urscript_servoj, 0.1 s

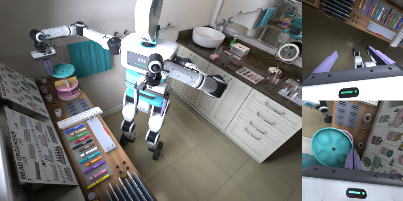R joints 68 101 -61 93 -85 97 -72, 307 -602 231, 0 0 -100, 91 -41 0, 3. L joints 109 40 -79 103 111 -108 68, 407 168 354, 0 0 -100, 0 -100 0, 128. Torso joints 401. Base. Camera 970 349 961, -70 -22 -68, -39 92 10
servoj([1.1838, 1.7696, -1.0644, 1.6311, -1.4867, 1.6893, -1.2653]) # right
rq_move(250) # right
servoj([1.9094, 0.6944, -1.3874, 1.8052, 1.9334, -1.8867, 1.1955]) # left
rq_move(0) # left
set_torso([0.401])
set_base([0.000, 0.000, 0.0000])

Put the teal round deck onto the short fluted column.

servoj([1.1696, 1.7725, -1.0876, 1.6368, -1.4843, 1.6549, -1.2640]) # right
rq_move(255) # right
set_base([0.000, 0.000, 0.0003])
